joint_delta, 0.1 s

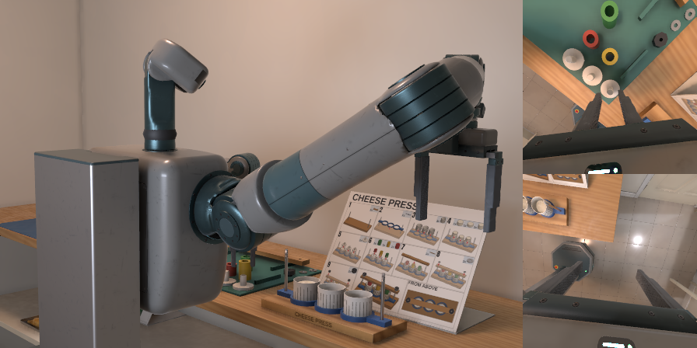R joints 17 118 4 120 -55 94 -152, 352 -482 330, 0 0 -100, 0 -100 0, 128. L joints 71 49 -65 122 -95 105 -58, 507 246 81, 0 0 -100, 79 -62 0, 40. Torso joints 705. Base. Camera -814 -1181 592, 69 71 -14, 72 -70 1

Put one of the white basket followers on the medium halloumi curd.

L473501487496467479490500 B500500500
